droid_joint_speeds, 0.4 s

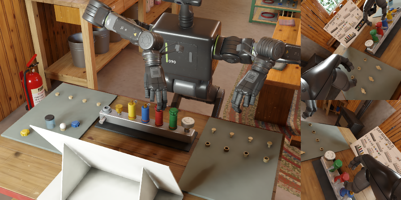R joints 136 16 -107 94 97 -56 50, 515 55 153, 0 0 -100, 86 52 0, 44, tips 15 17 124, 24 76 126, 6 76 125, -10 40 66, -21 39 60. L joints 151 80 -114 115 101 -75 14, 439 336 163, 0 0 -100, -93 38 0, 29, tips 15 -25 124, 23 -68 125, 6 -69 125, -10 -40 66, -22 -39 60. Torso joints 181. Base. Camera 1540 442 896, -77 -32 -56, -38 92 0

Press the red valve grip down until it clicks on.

[-0.08, -0.10, 0.01, -0.19, 0.00, 0.00, -0.08, 0.54, 0.000, 0.000, 0.000, 0.000, 0.000, 0.000, 0.000, 0.000, 0.000, 0.000, 0.000, 0.000, 0.000, 0.000, 0.000, 0.00, 0.00, 0.00, 0.00, 0.00, 0.00, 0.00, 0.70, 0.000, 0.000, 0.000, 0.000, 0.000, 0.000, 0.000, 0.000, 0.000, 0.000, 0.000, 0.000, 0.000, 0.000, 0.000, 0.000, 0.000, 0.000, 0.000]
